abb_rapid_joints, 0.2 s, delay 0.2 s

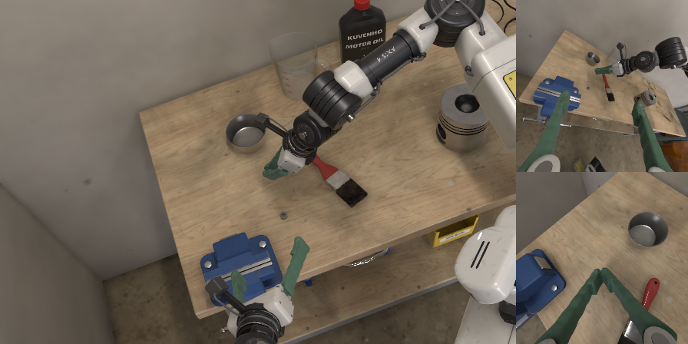R joints 146 37 -110 107 -63 -10 -32, 690 -229 103, 49 10 -86, 19 -98 0, 0. L joints 122 42 -54 128 -64 -1 -36, 536 37 291, 35 -78 -53, -68 -59 43, 124. Torso joints 355. Camera 233 347 1279, 35 -40 -85, -88 -44 -15
T_ROB_R: MoveAbsJ [146.2,37.3,-109.8,107.1,-63.1,-10.0,-32.0], vmax, fine, tool0;
T_ROB_R: g_MoveTo 0.0;
T_ROB_L: MoveAbsJ [121.6,42.3,-53.8,127.8,-64.1,-1.1,-36.2], vmax, fine, tool0;
T_ROB_L: g_MoveTo 124.0;
Set_torso [354.9];

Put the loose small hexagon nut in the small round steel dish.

T_ROB_R: MoveAbsJ [145.6,38.1,-109.7,108.6,-61.8,-10.4,-34.5], vmax, fine, tool0;
T_ROB_R: g_MoveTo 17.0;
